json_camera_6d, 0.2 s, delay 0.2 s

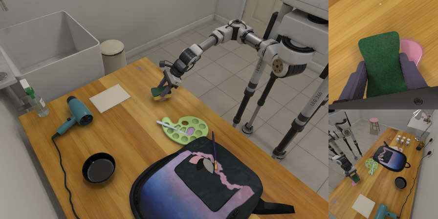R -15 -97 1128, -56 65 51, -28 -73 62, 49. Camera 846, 0 -65 -76
{"arm": {"position": [-0.015, -0.097, 1.128], "rotation": [-0.779, -0.204, -0.593, -0.283, -0.729, 0.623], "gripper": 0.049}}

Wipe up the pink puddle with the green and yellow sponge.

{"arm": {"position": [-0.015, -0.092, 1.134], "rotation": [-0.784, -0.200, -0.588, -0.284, -0.727, 0.625], "gripper": 0.046}}
